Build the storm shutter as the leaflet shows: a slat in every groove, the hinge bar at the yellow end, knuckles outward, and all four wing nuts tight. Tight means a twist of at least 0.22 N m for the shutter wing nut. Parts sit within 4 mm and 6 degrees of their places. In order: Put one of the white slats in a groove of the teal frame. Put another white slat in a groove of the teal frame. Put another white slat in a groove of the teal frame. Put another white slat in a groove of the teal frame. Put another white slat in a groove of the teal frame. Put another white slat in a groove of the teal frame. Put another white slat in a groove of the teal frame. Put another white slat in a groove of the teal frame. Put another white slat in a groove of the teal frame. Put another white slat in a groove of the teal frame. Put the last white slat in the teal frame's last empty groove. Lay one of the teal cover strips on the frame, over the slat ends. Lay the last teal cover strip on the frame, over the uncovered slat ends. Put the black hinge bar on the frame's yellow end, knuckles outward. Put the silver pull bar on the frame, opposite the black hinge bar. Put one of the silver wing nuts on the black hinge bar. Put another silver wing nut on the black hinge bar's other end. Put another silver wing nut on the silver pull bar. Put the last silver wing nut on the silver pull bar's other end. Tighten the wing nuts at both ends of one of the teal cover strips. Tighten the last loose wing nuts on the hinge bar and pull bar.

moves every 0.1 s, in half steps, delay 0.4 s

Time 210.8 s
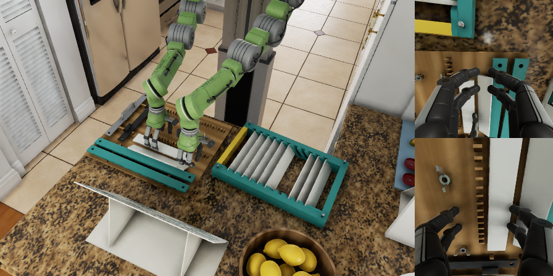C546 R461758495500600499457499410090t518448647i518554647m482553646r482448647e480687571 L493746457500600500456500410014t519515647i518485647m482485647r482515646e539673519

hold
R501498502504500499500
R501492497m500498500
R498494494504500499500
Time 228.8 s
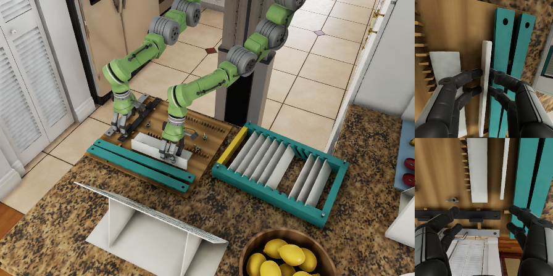C546 R433741498504600507457508410088t518448647i518553646m482552646r482448647e465677563 L474754466487595473460470414004t519511644i518491643m482490644r482509644e540692538

L500496500513500494500
L503494501513500494500
L506488505510500497500
Le496474489
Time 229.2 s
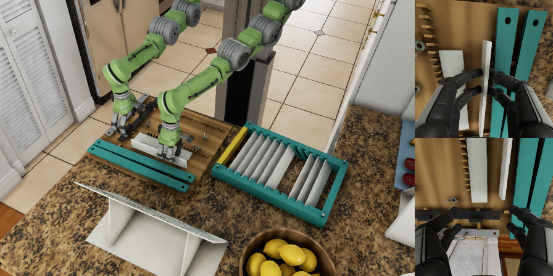C546 R433741497504600507457508410088t518448647i518553646m482552646r482448647e465677563 L474753466496600492457491410004t519511644i518491644m482490644r482509644e531677526

L509494508
L508494506500500500500
hold
hold
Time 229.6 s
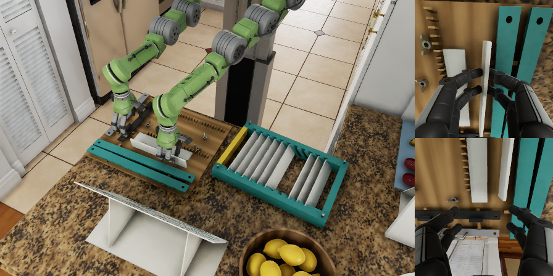C546 R433741498504600507457508410088t518448647i518553646m482552646r482448647e465677563 L474753466499600500457500410004t519511644i518491644m482490644r482509644e526666519

hold
hold
hold
L504496507
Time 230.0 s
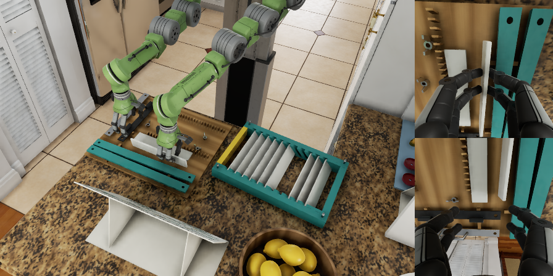C546 R433741498504600507457508410088t518448647i518553646m482552646r482448647e465677563 L474752466499600500457500410004t519511644i518491644m482490644r482509644e526664519

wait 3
Lt500493498i500510496m500513494r500489495
Lt500493497i500512495m500514493r500487494
L506492505t500493497
L508482504
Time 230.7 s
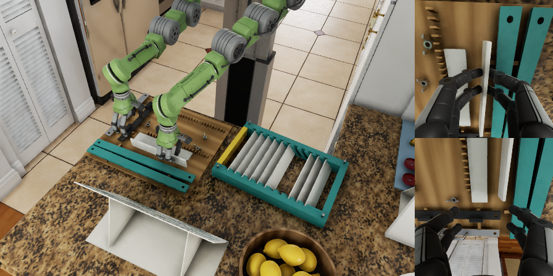C546 R433741498504600507457508410088t518448647i518553646m482552646r482448647e465677563 L474752466499600500457500410004t519511644i518491644m482490644r482509644e526664519

L508470504e508512504
L508460506
L508454506e511522507
L504452507e505510503
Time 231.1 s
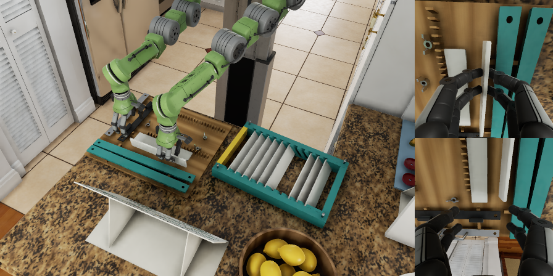C546 R433741498504600507457508410088t518448647i518553646m482552646r482448647e465677563 L474752466499600500457500410002t519510644i518492644m482491644r482509644e525664519

L504460505
L503470503
L505484503
L506492505
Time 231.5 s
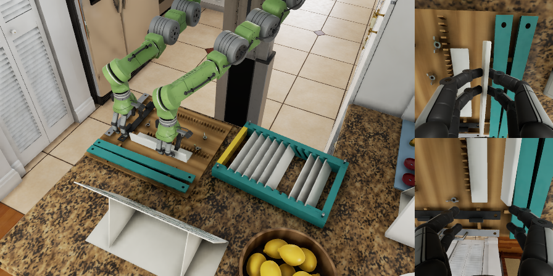C546 R433741498504600507457508410088t518448647i518553646m482552646r482448647e465676563 L474743466499600500457500410002t519510644i518492644m482491644r482509644e528667521

hold
hold
hold
L507484502500502500500
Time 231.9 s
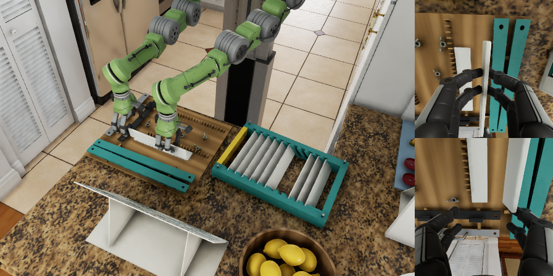C546 R433741498504600507457508410088t518448647i518553646m482552646r482448647e465676563 L474738466499600500457500410002t519510644i518492644m482491644r482509644e528667521

L513474502499504498500
L529474499501510496500
L549482495500520492500
L570492490498532486500e523518499
L591500488498542482500
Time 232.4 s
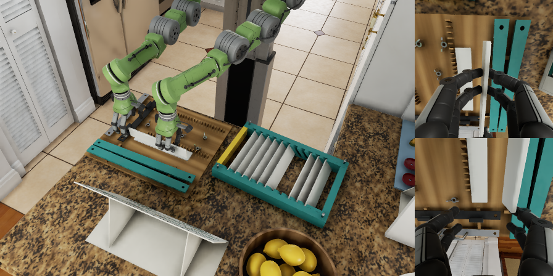C546 R433741498504600507457508410088t518448647i518553646m482552646r482448647e465676563 L474737466500600500457500410002t519510644i518492644m482491644r482509644e528667522

L612504484501550477500
L624502480500556475500
L627502479504556474500e544522507
L627502479506556471500
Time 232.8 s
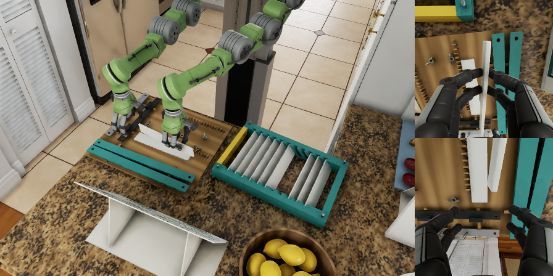C546 R433741498504600507457508410088t518448647i518553646m482552646r482448647e465676563 L483734464506600499444502417002t519510644i518492644m482491644r482509644e532668522

L626504479507556470500e540520508
L622504482511556469500e538518509
L621504485513554467500
L620504483513554467500e537522511
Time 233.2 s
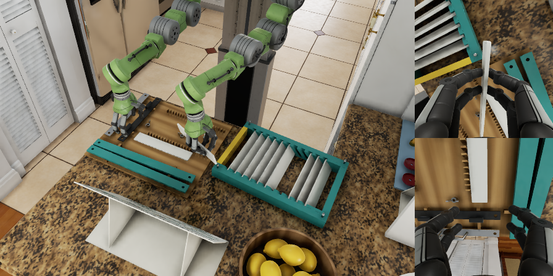C546 R433741498504600507457508410088t518448647i518553646m482552646r482448647e465677563 L509734459521598494418514445002t519510644i518492644m482491644r482509644e543673525

L619504484517552467500
L617500484518548469500
L603498487516542472500
L586502488515536474500
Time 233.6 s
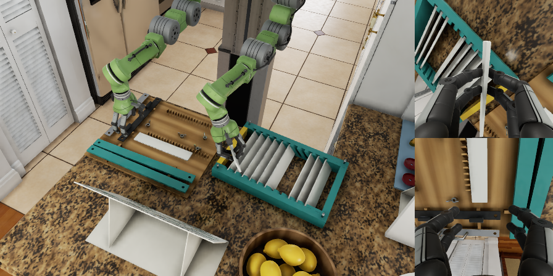C546 R433741497504600507457508410088t518448647i518553646m482552646r482448647e465676563 L535735455538592489408536483002t519510644i518492644m482491644r482509644e552677528

L568510489510526480500
L553520490508518485500
L537532490503510491500
L525540492501506496500
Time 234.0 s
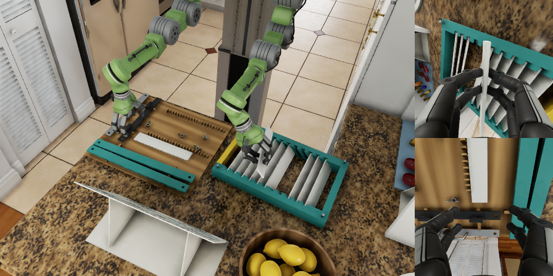C546 R433741498504600507457508410088t518448647i518553646m482552646r482448647e465676563 L560735451551584483418554520002t519510644i518492644m482491644r482509644e561680532

L513536496
L508522498
L504510501
hold
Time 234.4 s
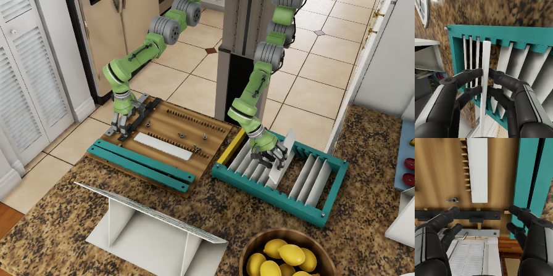C546 R433741498504600507457508410088t518448647i518553646m482552646r482448647e465676563 L572740448558579481429561535002t519510644i518492644m482491644r482509644e564683532

hold
hold
hold
hold
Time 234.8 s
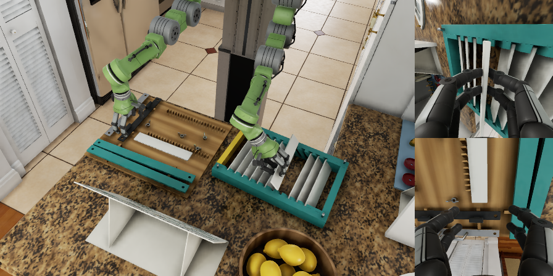C546 R433741497504600507457508410088t518448647i518553646m482552646r482448647e465676563 L574745446558579480430561536002t519510644i518492644m482491644r482509644e565686531

L499498503
L497498503
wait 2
L501498502
hold
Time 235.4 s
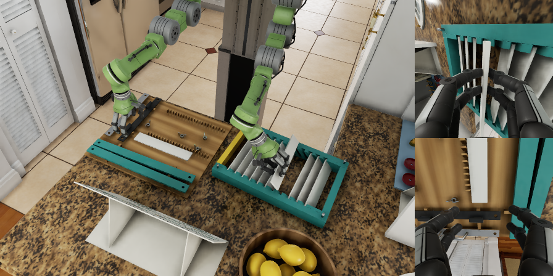C546 R433741497504600507457508410088t518448647i518553646m482552646r482448647e465676563 L574746446558579480430561536002t519510644i518492644m482491644r482509644e565686531

L499498504499500498500
L499496511496502495500
L499496511496502495500
L502498506
L504504501499500498500
L511510496
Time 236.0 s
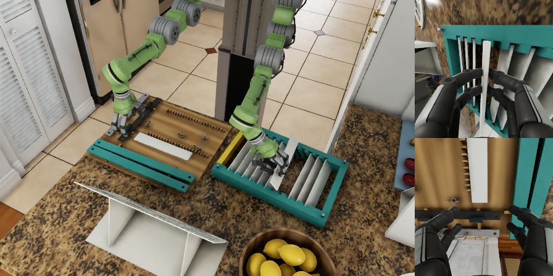C546 R433741498504600507457508410088t518448647i518553646m482552646r482448647e465676563 L573745447559578480430562536002t519510644i518492644m482491644r482509644e564686531

L513512494
L508510491
L506508492498502501500
L510506497497504503500
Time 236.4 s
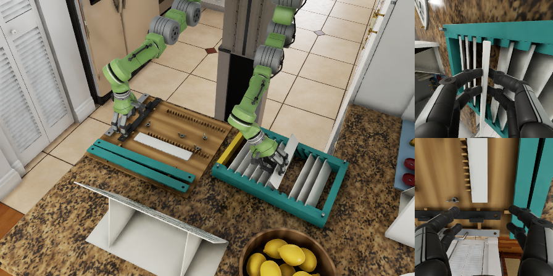C546 R433741498504600507457508410088t518448647i518553646m482552646r482448647e465676563 L574746447560576478432564535002t519510644i518492644m482491644r482509644e564687533

L509506503495506504500
L508504504493508504500
L506502505494506502500t500494497i500509496m500510495r500490495
Lt500495498i500507497m500509496r500491496
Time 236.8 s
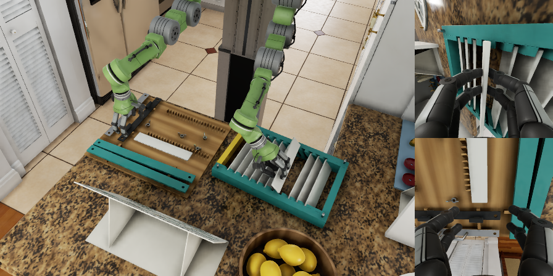C546 R433741497504600507457508410088t518448647i518553646m482552646r482448647e465676563 L576748445560576477432564536002t519510644i518492644m482491644r482509644e565687531

Lt500496498i500506498m500508497r500493497
Li500505498m500507497
hold
hold
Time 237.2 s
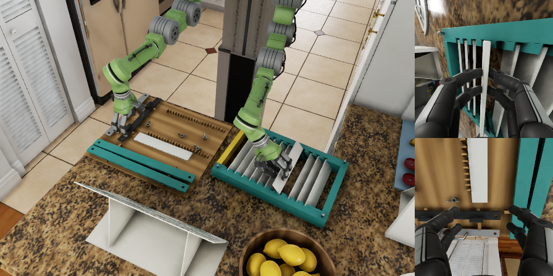C546 R433741498504600507457508410088t518448647i518553646m482552646r482448647e465676563 L577750445557577471432564536002t519510644i518492644m482491644r482509644e567690535

hold
hold
L503498501t500497499i500504498m500506497r500495498
Lt500499499i500502499m500502499r500498499
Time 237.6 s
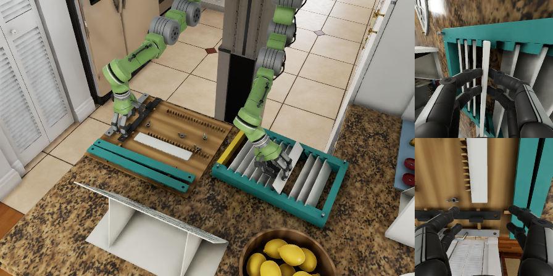C546 R433741498504600507457508410088t518448647i518553646m482552646r482448647e465676563 L577750445557577471432564536003t519511644i518491644m482491644r482510644e567690536

L501500502t500501500i500499500m500499500r500501500
Lt500501500i500499500m500499500r500501500
hold
hold
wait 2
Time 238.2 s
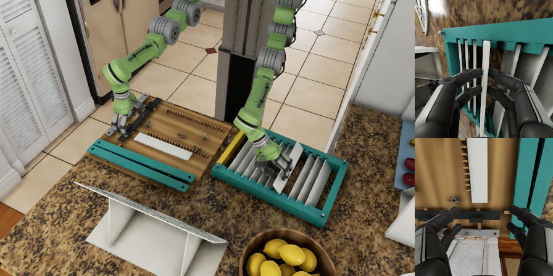C546 R433741497504600507457508410088t518448647i518553646m482552646r482448647e465676563 L577750445557577471432564536006t519512645i518490644m482490645r482511645e567690535

hold
hold
hold
Lt500502500i500498500m500498500r500502500
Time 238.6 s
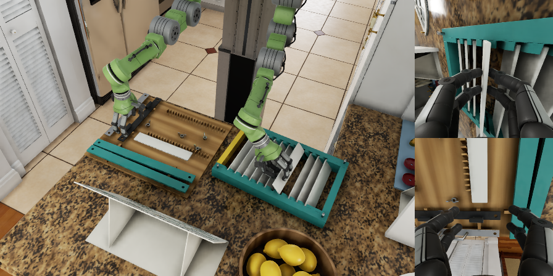C546 R433741498504600507457508410088t518448647i518553646m482552646r482448647e465676563 L577750445557577471432564536006t519512645i518490644m482489645r482512645e567690535

hold
hold
Li500497501m500497501r500502501
Lt500503501i500496501m500496501r500503501
Li500495502m500496502r500504502
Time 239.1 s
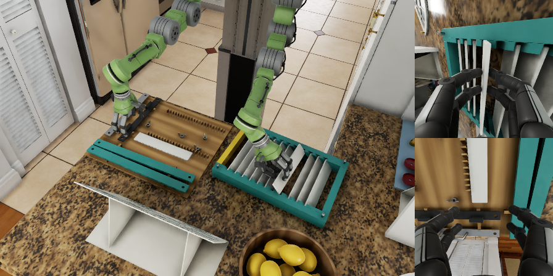C546 R433741498504600507457508410088t518448647i518553646m482552646r482448647e465676563 L577750445557577471432564536008t519513645i518489644m482488644r482512645e567690535

Lt500503501m500496501
Lt500502501i500497501r500502501
hold
Rt500498501i500501501m500501501r500498501 Lr500501500
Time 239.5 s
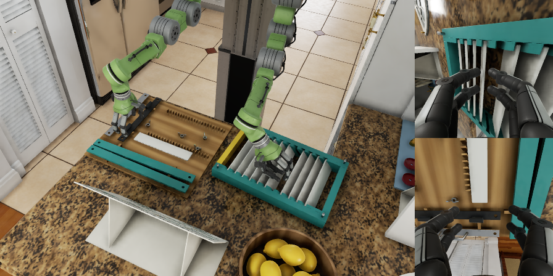C546 R433741498504600507457508410088t518448647i518553646m482552646r482448647e465676563 L577750445557577471432564536014t519516645i518486645m482485645r482515645e567690535

Rt500492501i500507501m500507501r500493501
Rt500485501i500514501m500515501r500485501
Rt500483500i500518500m500518500r500482500
Ri500514499m500514499r500486499
Rt500493499
Rt500497499
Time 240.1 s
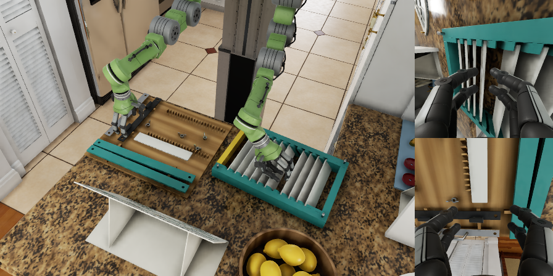C546 R433741498504600507457508410099t518442648i518557647m482557647r482443648e465676563 L577750445557577471432564536020t519518646i518482646m482482646r482518647e567690535

hold
L501496502
L495490506
L487482511
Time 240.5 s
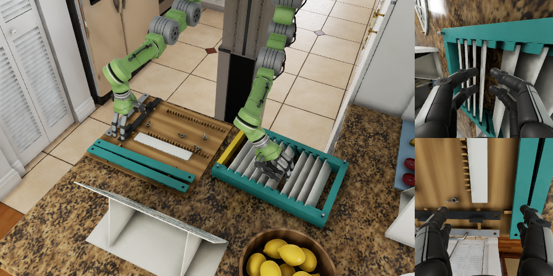C546 R433741498504600507457508410126t518426647i518574647m482574647r482426647e465676563 L577750445557577471432564536020t519518646i518482646m482482646r482518647e567690535

L476466516
Rt500501500i500499500m500499500r500501500 L471446522r500499500
R509502503t500507500i500494500m500494500r500506500 L464444524497494505500t500499500i500501500m500501500r500498500
R522506504502500499500t500512500i500488500m500488500r500512500 L456458526495484512500t500495498i500507498m500507498r500492497
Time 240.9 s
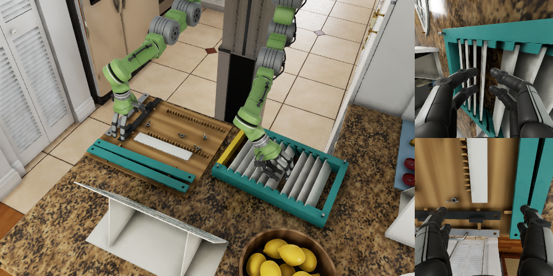C546 R433741497504600507457508410126t518426646i518574646m482574646r482426647e465676563 L576749445557577471432564536020t519518646i518482646m482482646r482518647e567690536

R540510502506500498500t500512500i500488500m500488500r500511500 L445478532490468522500t500498500i500502500m500502500r500499500
R561514500507500496500t500509500i500489500m500489500r500510499 L433494540485454532500t500497499i500504499m500504499r500495499
R575518499509500495500t500506500i500489500m500489500r500510500 L418504545484442541500t500493498i500509497m500509497r500490497
R584520499511500494500t500504500i500489500m500489500r500511500e531514484 L402508550483432545500t500501501i500498501m500499501r500502501e487498493
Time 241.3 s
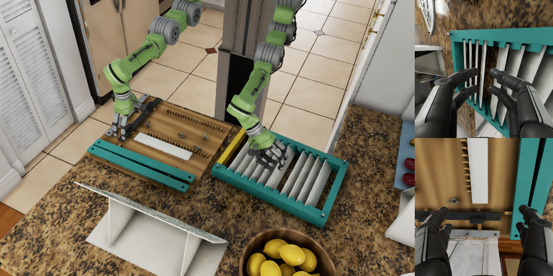C546 R435742498504600508457508410118t518433647i518567647m482567647r482433647e466677563 L568738450555578472428562531017t519516646i518484646m482484646r482515646e565686539

R583522497511500494500t500505500i500489500m500489500r500511500 L393506553483424547500m500496502
R578522496511500494500t500506500i500489496m500489496r500511498 L392506557487420546500
R570516495509500495500t500508500i500488492m500488492r500511493 L394504556493422544500
R558514498507500496500t500509500i500488486m500488486r500512487 L402510556497426539500
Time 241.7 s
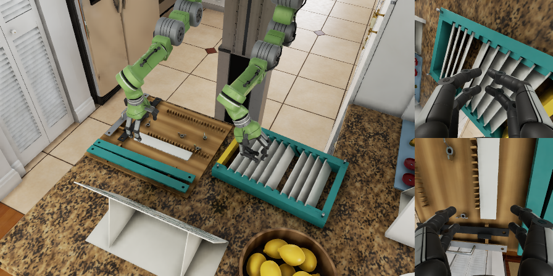C546 R448745497506599513457515411095t518443647i518554647m482554647r482445647e470677562 L552738458544588480410544497005t519511644i518490644m482490644r482508644e562686539

R544506499503500497500t500509497i500488488m500488488r500512487 L413510550502432533500
R530504501503500497500t500509492i500490492m500490492r500511491 L424508545505440528500
R515500502t500509489i500490497m500490497r500510496 L438504536505452522500
Rt500512487i500494499m500494499r500509498 L451506530503462518500
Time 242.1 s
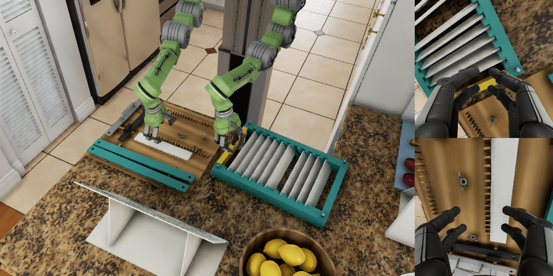C546 R464750496510597521458523412071t518451647i518539641m482539641r482460642e476678558 L529740470522597491418513444016t519516647i518484646m482485646r482515647e558688540

Rt500510492i500495500m500495500 L463504522502472514500
Rt500508496i500497500m500497500 L478502515503480510500
Rt500506499 L488498508502488506500
Rt500505499r500501500
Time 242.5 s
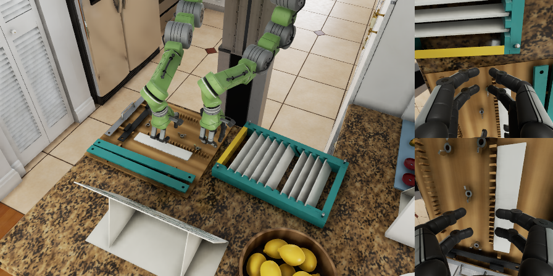C546 R469750496511597523458525413045t518464637i518525631m482525631r482474631e479677556 L513742479506600499446502416016t519516647i518484646m482484647r482515647e555692541

Rt500504500
Rt500505499i500496498m500496498r500504499
Rt500502500i500499500m500499500r500500501
Rt500501499i500497499m500497499r500503499
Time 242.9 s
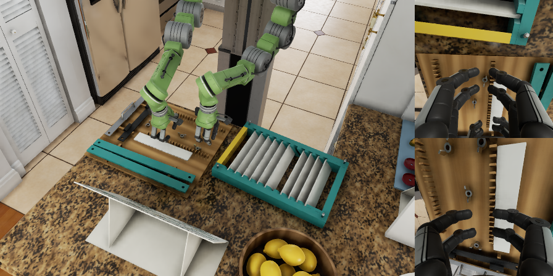C546 R469750496511597523458525413030t518475631i518522631m482522631r482478630e479677556 L508742481500600501458501409016t519516647i518484646m482484647r482515647e554694541

Rt500499501i500501501m500501501r500498501
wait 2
Ri500501500m500501500
B504500500
B513500500
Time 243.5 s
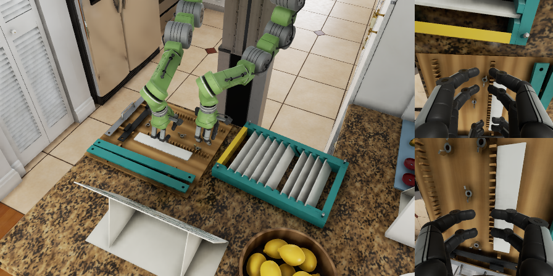C546 R469750496511597523458525413024t518479631i518520630m482519630r482480630e479677556 L508742481500600501458501409016t519516647i518484646m482484647r482515647e554694541

R498500501 B524500500
Rt500500499 B529500500
B526500500
B517500500
hold
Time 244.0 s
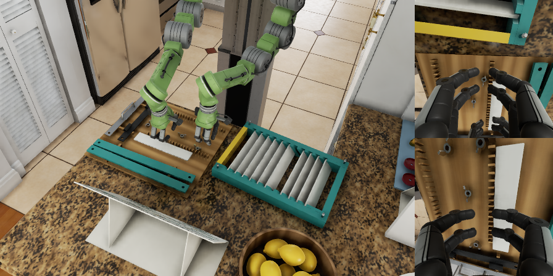C546 R468750495511597522458525413026t518479631i518521630m482521630r482479631e478677554 L508742480500600500458500409016t519516647i518484646m482484647r482515647e553694539

hold
hold
hold
hold
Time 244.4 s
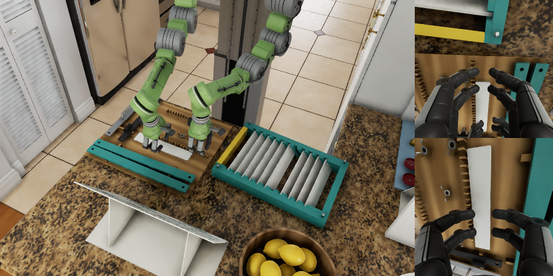C546 R462752482512597523458526413026t518479630i518521630m482521630r482479631e473677545 L502744467501600501458502409016t519516647i518484646m482484647r482515647e549694530

hold
hold
hold
hold
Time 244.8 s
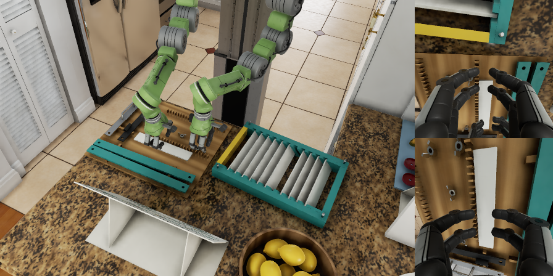C546 R464749486511597522458524412026t518479630i518521630m482521630r482479631e473677545 L503741472500600500457500409016t519516647i518484646m482484647r482515647e549694530

hold
R502498508
R499508503e498508492 L500498500
R497516499503500501500
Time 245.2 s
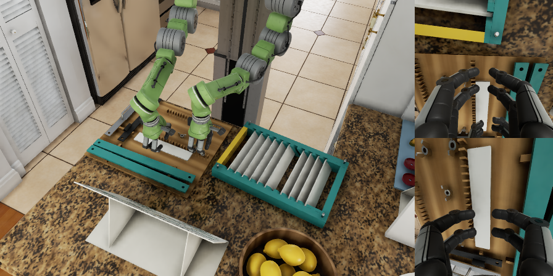C546 R463751483511597523458526413026t518479630i518521630m482521630r482479631e473677545 L502743468500600501458501409016t519516647i518484646m482484647r482515647e549694530

R498520501
R501522504502500499500
R503522510
R503520510
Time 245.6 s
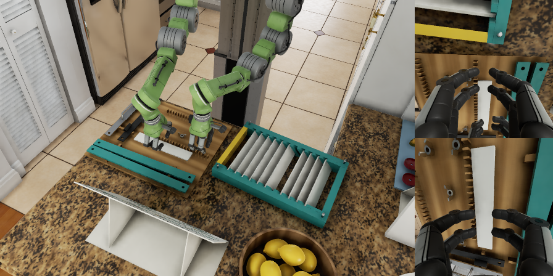C546 R463752485511597523458525413026t518479630i518521630m482521630r482479631e473678544 L503742470500600500458500409016t519516647i518484646m482484647r482515647e549694530

R502520508500500500500
R502518506
R501516504
R501512504
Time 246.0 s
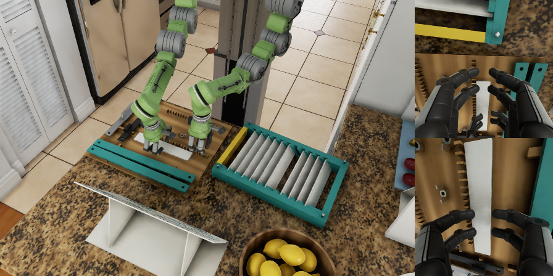C546 R463757485511596524458527413026t518479630i518521630m482521630r482479631e473680544 L502742469500600501458501409016t519516647i518484646m482484647r482515647e549694530

R503506503500500500500
R504504507
hold
R503500510
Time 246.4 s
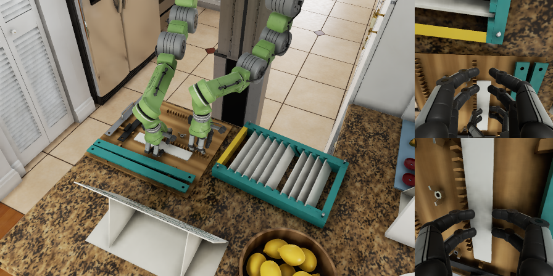C546 R463761486511596525458527413026t518479630i518521630m482521630r482479631e473681544 L502742470500600501458500409016t519516647i518484646m482484647r482515647e549694530

R504500511
R506500511
R506500513
Ri500498500
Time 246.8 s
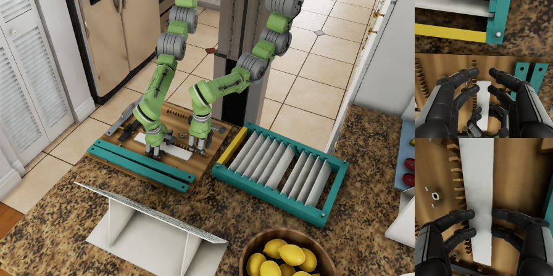C546 R464762486511596525458527413026t518479630i518521630m482521630r482479631e473682544 L502742469500600501458501409016t519516647i518484646m482484647r482515647e549694530

R506502513m500497500
Ri500497500
Ri500496500m500496500
R502502508m500496499
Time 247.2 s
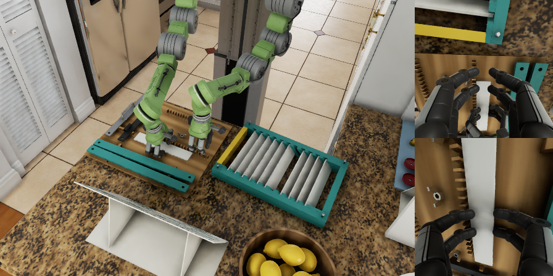C546 R464761486511596524458527413028t518479630i518523631m482523631r482479631e474683545 L502742469500600501458501409016t519516647i518484646m482484647r482515647e549694530

Rm500495499
Ri500495499
R506500511
Ri500495499m500495499
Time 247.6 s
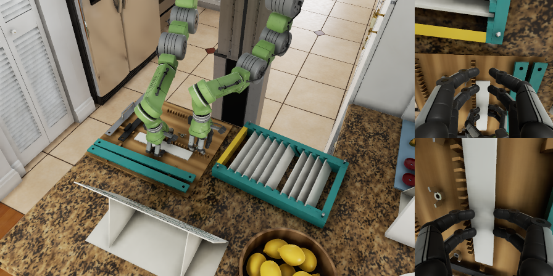C546 R464761487511596524458527413028t518479630i518523631m482523631r482479631e474683546 L502742469500600501458501409016t519516647i518484646m482484647r482515647e549694530

R506498511m500495498
R503496510
R502496508
R502494508m500496498
